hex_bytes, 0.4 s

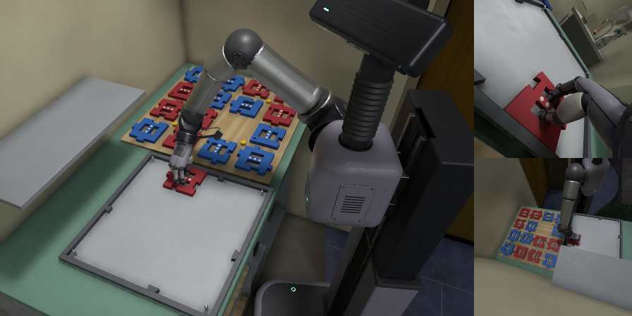R -158 816 772, -3 100 -1, -40 -2 -92, 17, tips 12 21 105, 20 51 106, 6 50 105, -8 36 47. Base. Camera 1655, 0 69 73, 100 0 0

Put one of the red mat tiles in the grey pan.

80380778D800800800C4E8008008008008008007F7811805800800800800800800
